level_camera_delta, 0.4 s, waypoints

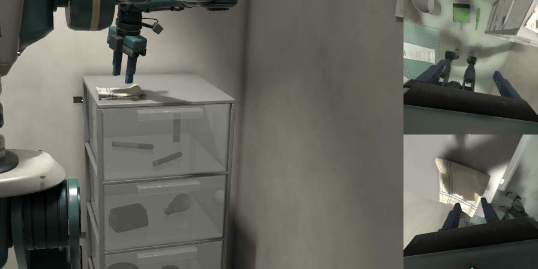R -203 281 1434, -14 97 18, 69 23 -69, 46. L -425 96 1192, 0 100 0, 95 0 31, 110. Camera 564, 1 29 96, 100 -4 0

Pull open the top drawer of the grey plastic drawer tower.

R567501434537512531500 L500500500
